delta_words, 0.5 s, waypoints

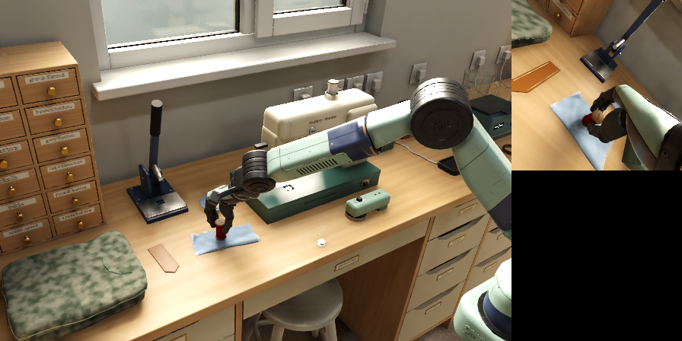R -65 727 901, 0 100 0, -69 0 72, 22, tips 15 28 124, 24 64 125, 6 65 125, -10 42 56, -22 41 51. Camera 771, 2 53 85, 100 -3 0

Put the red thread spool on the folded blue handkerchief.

R left 1 down 2 tipaway 0 close 14t500502500i500499500m500499500r500500500l500500500
